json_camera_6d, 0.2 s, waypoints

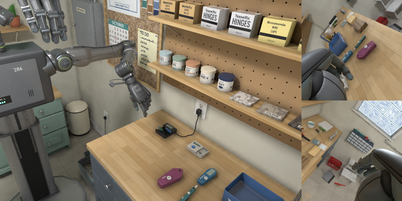R -253 -179 574, -4 86 51, 65 41 -64, 114, tips 18 -13 147, 25 124 148, 5 125 149, -15 125 145, -33 123 122. L -53 60 1241, 14 78 61, -61 -42 67, 36, tips 18 -18 148, 18 -93 149, 7 -52 88, -12 -48 78, -25 -46 71. Camera 929, 3 -86 -51
{"right": {"position": [-0.253, -0.179, 0.574], "rotation": [0.760, -0.309, 0.572, 0.649, 0.409, -0.641], "gripper": 0.114, "thumb": [0.018, -0.013, 0.147], "index": [0.025, 0.124, 0.148], "middle": [0.005, 0.125, 0.149], "ring": [-0.015, 0.125, 0.145], "little": [-0.033, 0.123, 0.122]}, "left": {"position": [-0.053, 0.060, 1.241], "rotation": [-0.779, 0.469, -0.416, -0.611, -0.420, 0.671], "gripper": 0.036, "thumb": [0.018, -0.018, 0.148], "index": [0.018, -0.093, 0.149], "middle": [0.007, -0.052, 0.088], "ring": [-0.012, -0.048, 0.078], "little": [-0.025, -0.046, 0.071]}}

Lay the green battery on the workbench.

{"right": {"position": [-0.254, -0.180, 0.574], "rotation": [0.760, -0.309, 0.571, 0.649, 0.408, -0.643], "gripper": 0.114, "thumb": [0.018, -0.013, 0.147], "index": [0.025, 0.124, 0.148], "middle": [0.005, 0.125, 0.149], "ring": [-0.015, 0.125, 0.145], "little": [-0.033, 0.123, 0.122]}, "left": {"position": [-0.021, 0.089, 1.297], "rotation": [-0.789, 0.515, -0.334, -0.575, -0.428, 0.698], "gripper": 0.036, "thumb": [0.018, -0.019, 0.148], "index": [0.018, -0.093, 0.149], "middle": [0.007, -0.051, 0.089], "ring": [-0.012, -0.048, 0.078], "little": [-0.025, -0.046, 0.071]}}
